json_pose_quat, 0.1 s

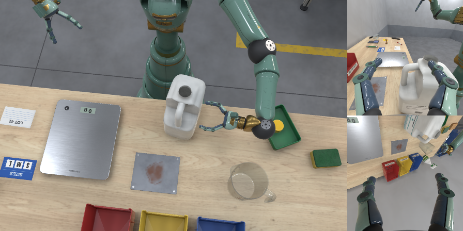R 309 -240 1329, 46 54 -70, -23 84 50, 83, tips 0 -50 96, 0 49 97. L 456 172 1191, -15 -99 -6, -99 15 2, 67, tips 0 39 96, 0 -39 97. Camera 790 113 2046, -35 -4 -94, -11 99 0
{"right": {"position": [0.309, -0.240, 1.329], "rotation": [0.262, -0.046, 0.922, 0.282], "gripper": 0.083, "thumb": [0.000, -0.050, 0.096], "index": [0.000, 0.049, 0.097]}, "left": {"position": [0.456, 0.172, 1.191], "rotation": [0.525, 0.479, -0.547, 0.442], "gripper": 0.067, "thumb": [0.000, 0.039, 0.096], "index": [0.000, -0.039, 0.097]}}

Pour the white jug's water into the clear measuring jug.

{"left": {"position": [0.454, 0.164, 1.191], "rotation": [0.540, 0.459, -0.537, 0.458], "thumb": [0.000, 0.040, 0.096]}}
